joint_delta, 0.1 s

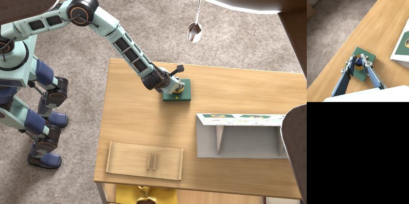R joints -9 59 -32 81 -104 -53 -107, 703 2 901, 35 39 -85, 75 -66 1, 24. Torso joints 405. Camera 655 -930 2807, -2 40 -92, 100 9 1

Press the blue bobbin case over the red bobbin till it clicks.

R504498504508508504486493
